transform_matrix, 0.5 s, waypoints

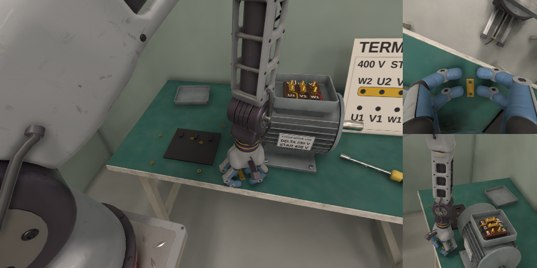R 604 -202 0, 0 0 -100, -43 91 0, 23, tips 18 -20 130, 18 19 131, -18 19 130, -18 -20 130. Base. Camera 225 -214 535, 70 23 -68, 25 -96 -7
matrix: -0.905 -0.425 -0.002 0.604 -0.425 0.905 0.001 -0.202 0.002 0.002 -1.000 0.000; gripper: 0.023; thumb: 0.018 -0.020 0.130; index: 0.018 0.019 0.131; middle: -0.018 0.019 0.130; ring: -0.018 -0.020 0.130
base: 0.000 0.000 0.000

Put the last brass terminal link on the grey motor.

matrix: -0.905 -0.425 -0.003 0.606 -0.425 0.905 -0.001 -0.201 0.003 0.000 -1.000 -0.004; gripper: 0.024; index: 0.018 0.020 0.131
